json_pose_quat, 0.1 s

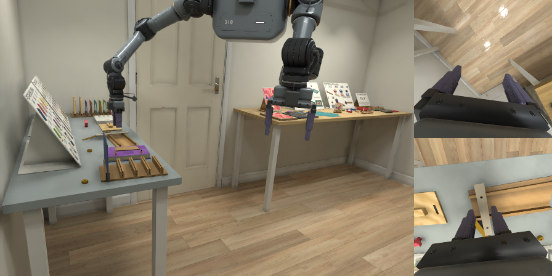R 164 -597 67, 0 0 -100, 61 79 0, 37. L 565 234 227, 0 0 -100, 0 100 0, 94. Base. Camera 1318 238 397, -92 -28 -27, -31 95 6
{"right": {"position": [0.164, -0.597, 0.067], "rotation": [0.002, 0.325, 0.946, -0.001], "gripper": 0.037}, "left": {"position": [0.565, 0.234, 0.227], "rotation": [0.000, 0.000, -1.000, 0.000], "gripper": 0.094}, "base": [0.000, 0.000, 0.000]}

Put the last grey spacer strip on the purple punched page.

{"right": {"position": [0.164, -0.596, 0.064]}}
